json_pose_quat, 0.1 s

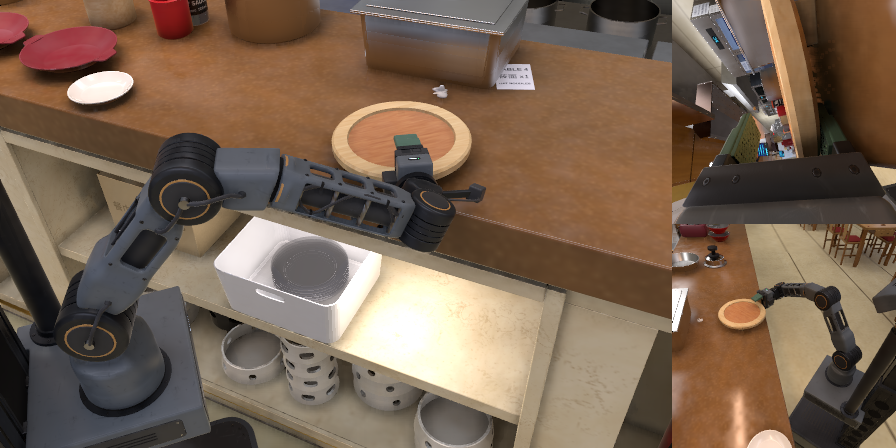R 604 49 1046, 24 96 -13, -4 -13 -99, 66. Camera 243 -810 1705, 20 73 -65, 95 -31 -6
{"arm": {"position": [0.604, 0.049, 1.046], "rotation": [0.654, -0.747, 0.094, -0.080], "gripper": 0.066}}

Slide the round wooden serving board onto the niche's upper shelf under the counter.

{"arm": {"gripper": 0.026}}
